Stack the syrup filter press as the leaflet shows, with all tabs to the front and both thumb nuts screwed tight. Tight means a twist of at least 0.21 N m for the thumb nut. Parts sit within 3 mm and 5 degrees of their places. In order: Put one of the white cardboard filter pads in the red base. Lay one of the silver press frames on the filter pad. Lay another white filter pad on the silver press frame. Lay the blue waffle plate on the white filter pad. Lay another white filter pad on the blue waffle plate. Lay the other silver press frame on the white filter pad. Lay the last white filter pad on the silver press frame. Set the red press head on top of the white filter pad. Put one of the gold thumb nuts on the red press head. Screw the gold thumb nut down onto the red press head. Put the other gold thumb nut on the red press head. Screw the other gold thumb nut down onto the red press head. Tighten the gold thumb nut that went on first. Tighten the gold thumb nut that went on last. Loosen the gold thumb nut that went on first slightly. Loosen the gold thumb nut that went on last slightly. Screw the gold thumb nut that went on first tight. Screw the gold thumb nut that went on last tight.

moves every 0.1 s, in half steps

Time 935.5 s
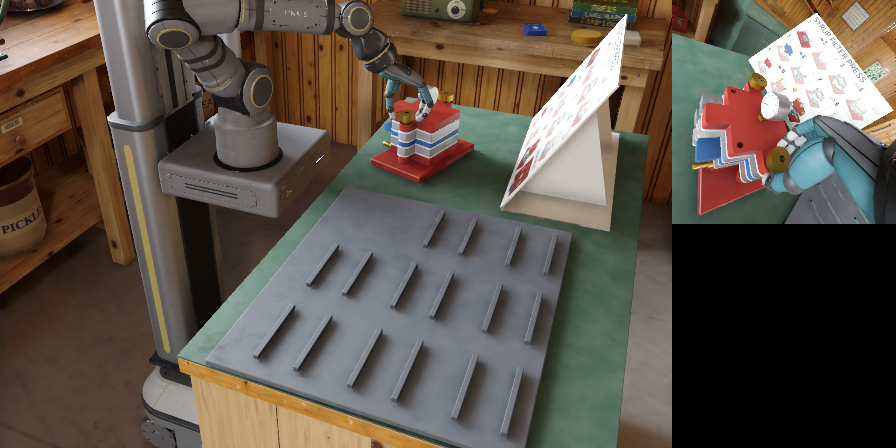C533 R534629549499600499600501495032t513517605i518561605m504562605e432576527

Rt500503499i500499500m500500501
Rt500507498i500497499m500501500
Rt501514496i499492498m500499499
Rt501516496i499490497m500496498
Rt502517496i499488497m500494498
R503498499500506500500
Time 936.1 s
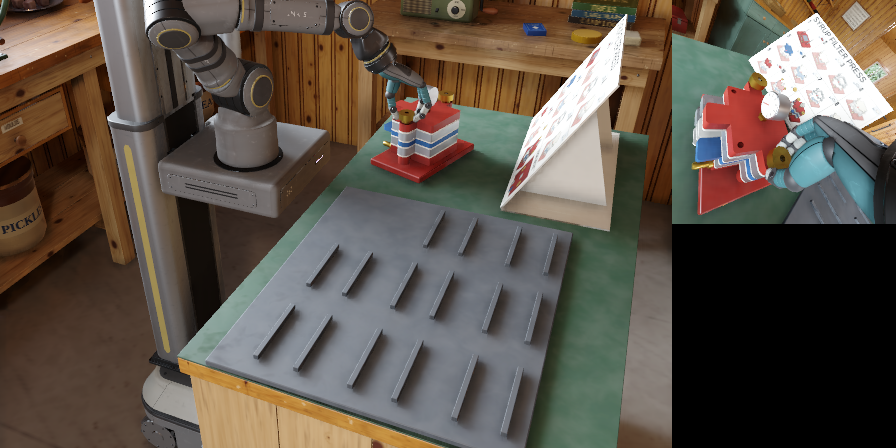C533 R534629549499600499600501495024t512521604i517558605m503558604e432576527

R501498498500514500500
R501498498500528500500t502517495
R501498498500540500500
R503498499500550500500e511458555
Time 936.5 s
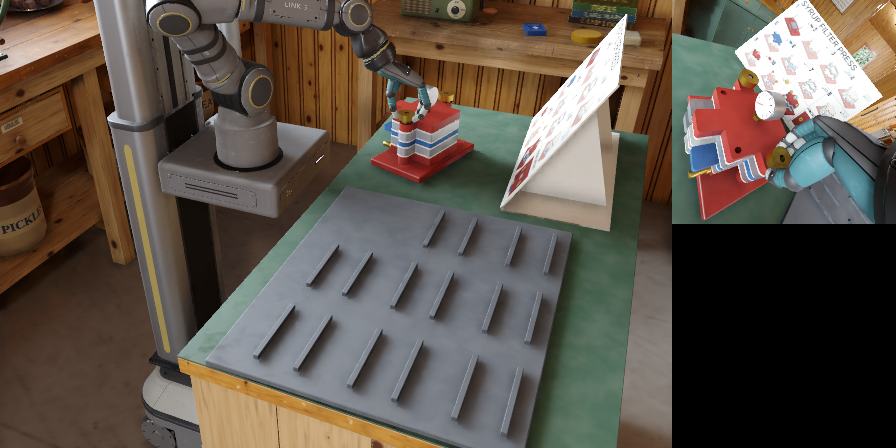C533 R534629549499600499598501478024t512522604i517558605m503558605e432572532

R503498499500558500500
R503498499500562500500
R503498499500566500500
R503498499500566500500
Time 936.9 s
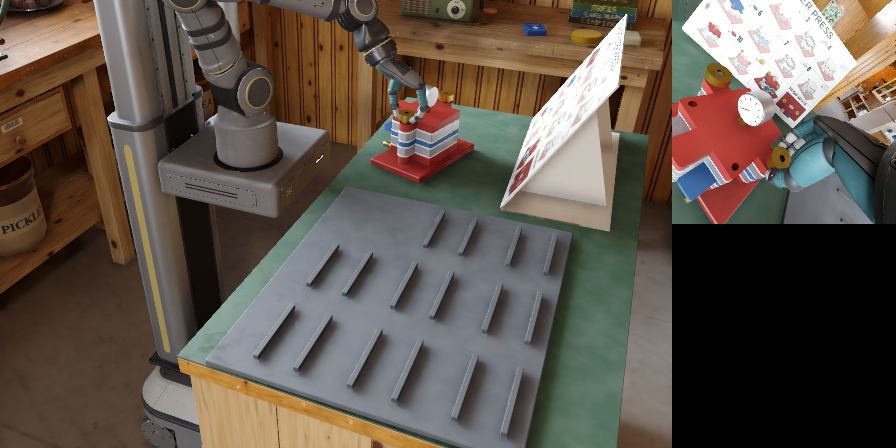C533 R534629549498600499586501449024t512522604i517558605m503558605e435565543

R503498499500566500500e540470553
R503498497500566500500
R503496497500566500500
R503496497500566500500
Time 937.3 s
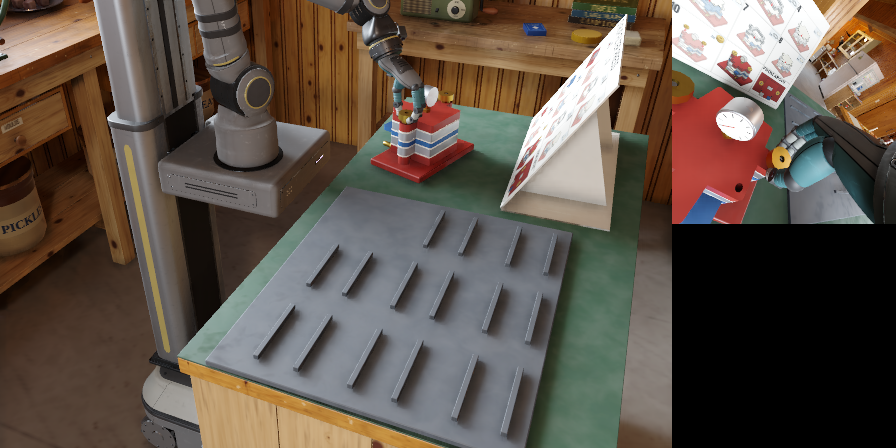C533 R535629548498600500555501417024t512521604i517558605m503558605e443560552

R503496497500564500500
R503496497500564500500
R502498496500564500500
R502498496500566500500
